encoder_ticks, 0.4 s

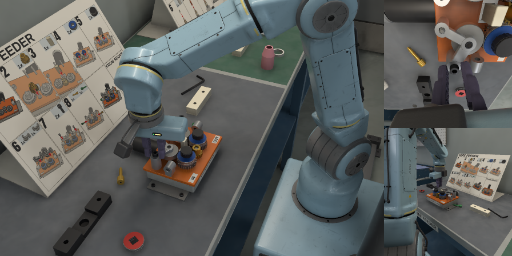R joints -53 13 -23 105 -14 73 85, 415 244 85, 0 0 -100, -97 -23 0, 18. Torso joints 356. Camera 63 773 698, 33 -68 -66, -91 -41 -3
1440,2201,1787,3246,1885,2883,3010,18,356

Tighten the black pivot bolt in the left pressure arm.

1514,2196,1890,3246,1858,2881,2481,18,356
